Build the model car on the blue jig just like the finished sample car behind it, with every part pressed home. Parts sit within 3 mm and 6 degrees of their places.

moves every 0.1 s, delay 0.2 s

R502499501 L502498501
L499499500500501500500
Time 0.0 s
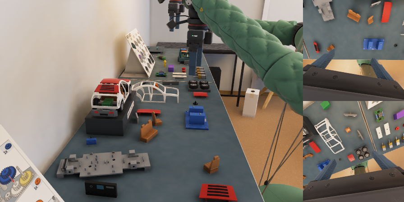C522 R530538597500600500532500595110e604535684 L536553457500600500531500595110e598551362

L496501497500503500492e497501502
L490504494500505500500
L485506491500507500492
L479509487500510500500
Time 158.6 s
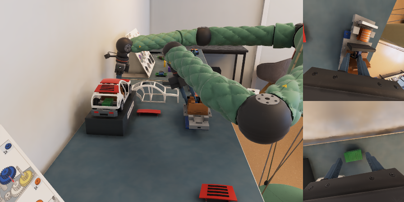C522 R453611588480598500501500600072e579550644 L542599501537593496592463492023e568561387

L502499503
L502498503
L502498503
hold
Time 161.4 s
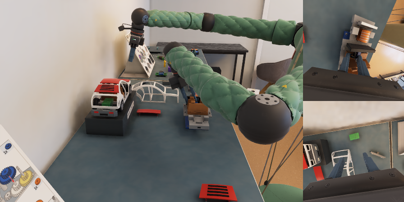C522 R475574582477597501502499600057e588531660 L542599501537593496592463492023e568562387

R546494473500501501500
R545495473500501501495
R545497471500501501500
R544498470500501501496
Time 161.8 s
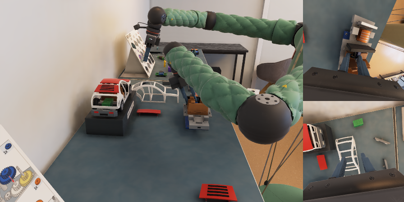C522 R494571571474597502504500600045e591529666 L542599501537593496592463492023e568562387

R542500468500501501500
R539502467499501501500
R538504464499501501500
R538505462500501501495
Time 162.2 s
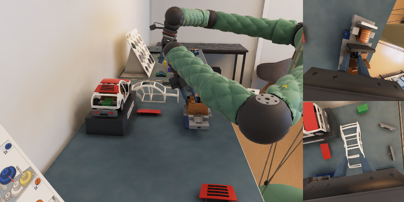C522 R513571559472596502506499600036e592528666 L542599501537593496592463492023e568562387

R536506462500501501500
R537506461500501501500
R536507463500501501500
R536507463500500501495
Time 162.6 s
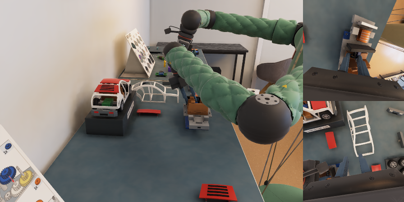C522 R528574542470595502507500600031e588527659 L542599501537593496592463492023e568562387

R535507463500500501500
R535506462500501501500
R534505465500501501500
R532505468500501501497
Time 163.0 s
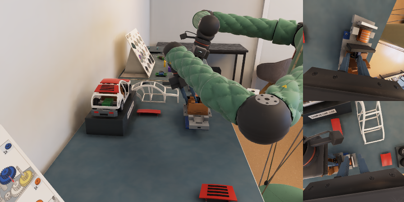C522 R543577526469595503508500600026e582527648 L542599501537593496592463492023e568562387

R528505472
R522505477499500501500
R514506485
R508509491
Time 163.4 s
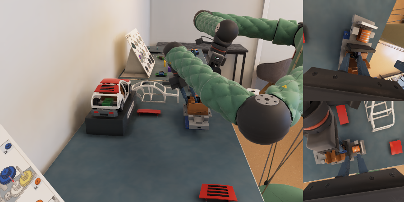C522 R557580511467594504510499599023e577527635 L542599501537593496592463492023e568562388

R503512494500500500500
R499514497500500500503
R497516499
R496516501
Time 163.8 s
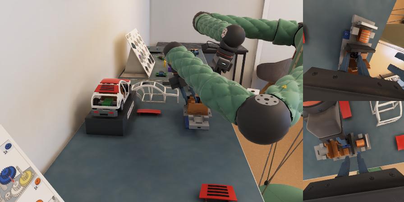C522 R560585506466594503510500599023e575529630 L542599501537593496592463492023e568562388

R496514502500500501496
R497510502
R499504501
hold
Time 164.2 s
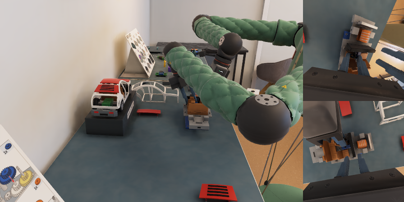C522 R558592506466594503510500599026e575533630 L542599501537593496592463492023e568562388

hold
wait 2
R500502500
R499505500
R498507501
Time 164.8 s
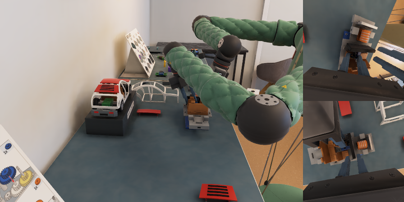C522 R557593506466594503510500599021e575534630 L542599501537593496592463492023e568562388

R498507501
R498507501
R499505501
R500502501
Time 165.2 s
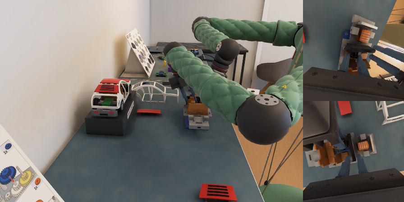C522 R556597506466594503510500599021e575535630 L542599501537593496592463492023e568562388

hold
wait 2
R501498501500500500479
hold
hold
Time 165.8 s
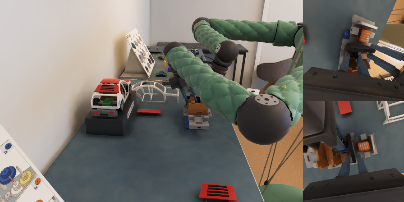C522 R555599506466594503510500599021e575536630 L542599501537593496592463492023e568562388

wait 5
R501500500
R501501500
R501502500
hold
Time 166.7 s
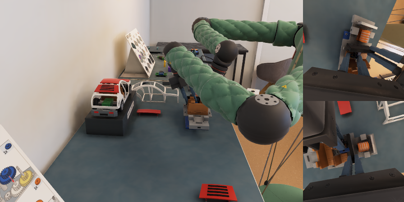C522 R555599507466594504510500599009e575536630 L542599501537593496592463492023e568562388

R501503501
R501504501
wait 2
L500499501
L500499502
L501499503
hold
